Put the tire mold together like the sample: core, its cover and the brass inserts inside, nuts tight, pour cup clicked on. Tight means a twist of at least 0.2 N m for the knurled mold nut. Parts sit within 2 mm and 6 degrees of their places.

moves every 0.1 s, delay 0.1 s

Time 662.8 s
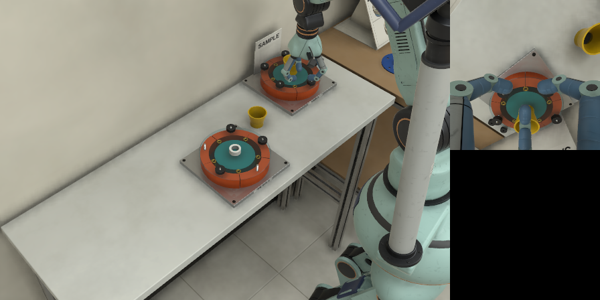C546 R559740559500600500408500539039t500473633i523514632m476514632e586617502

R512498523500481500500
R512498524500482500500
R513498525501482500500
R514499525501482500500
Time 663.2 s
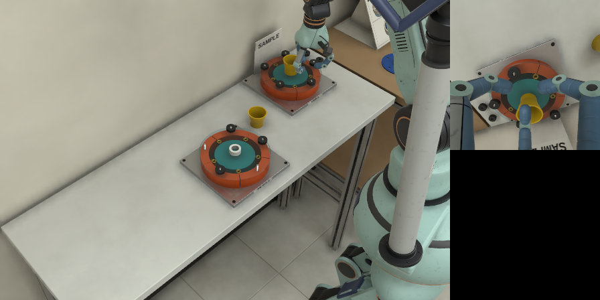C546 R563739568499600499401500515039t500473633i523514632m476514632e587619507

R513499524501482499500
R512501525500482499500
R511504525500482500500
R512507525501482500500
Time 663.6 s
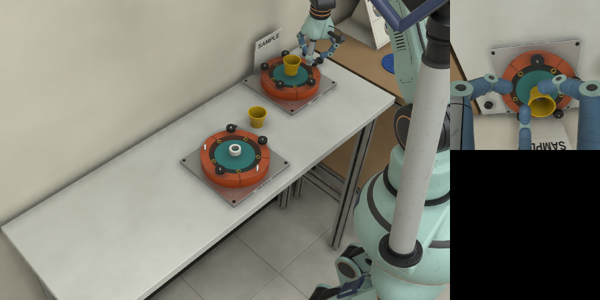C546 R570739580500600499401500484039t500473633i523514632m476514632e589623513

R512507524501482500500
R512507525500482500500
R511507527500481500500
R511508527501482500500
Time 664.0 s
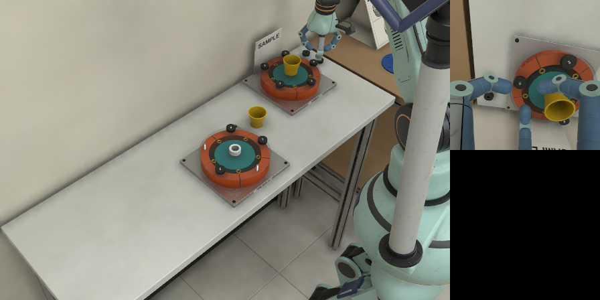C546 R575742591500600499410500457039t500473633i523514632m476514632e591629521

R511510526501482500500
R511512524501483500500
R510515524501484500500
R509518523500485500500
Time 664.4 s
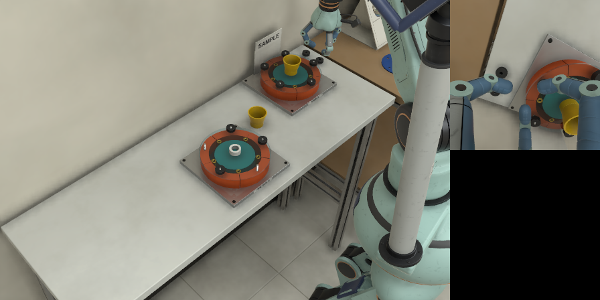C546 R580747602500600500424500435039t500473633i523514632m476514632e593636529

R507520521500488500500
R505520518501491500500
R504519514501493500500
R502517511501495500500
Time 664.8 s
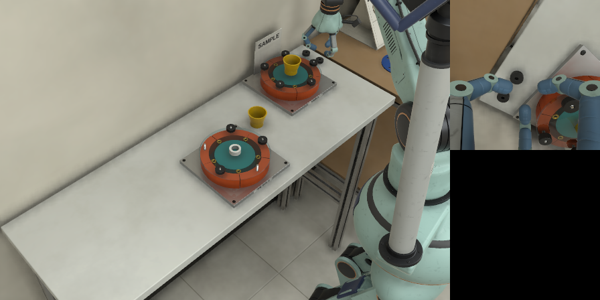C546 R583755611500600499436499423039t500473633i523514632m476514632e594646537

R500513508501497500500
R498510505
R498507502
R498505502500500500500
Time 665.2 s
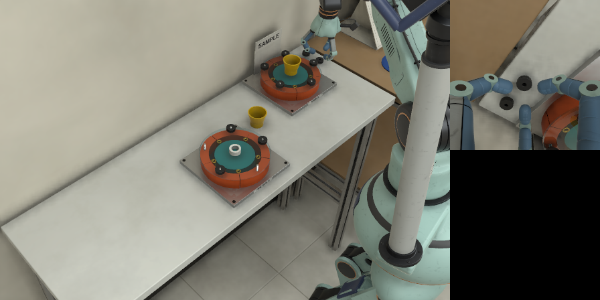C546 R582761614500600500439500420039t500473633i523514632m476514632e594652541

R499503501
R499502501
R500501500
hold
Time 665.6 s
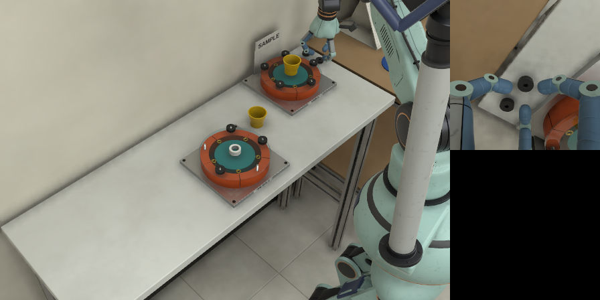C546 R582762614500600500440500420039t500473633i523514632m476514632e593654541

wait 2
R500501500
R500502500
R501504500
R501505500
